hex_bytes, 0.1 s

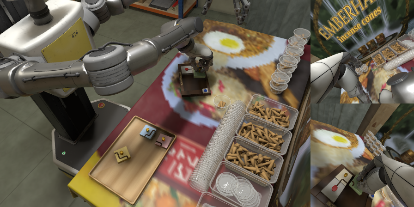R 131 682 717, 0 100 0, 99 0 14, 2, tips 17 41 134, 26 57 136, 7 60 135, -11 47 60. L 183 430 693, 0 100 0, -89 0 45, 104, tips 9 10 133, 25 -112 135, 7 -113 135, -11 -113 131. Camera 754, -6 78 62, 100 8 0

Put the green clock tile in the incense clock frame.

80B80682580E7F37E6FFF800800800800800800800800800800800800800800800800800800000800800800800800800800800800800800800
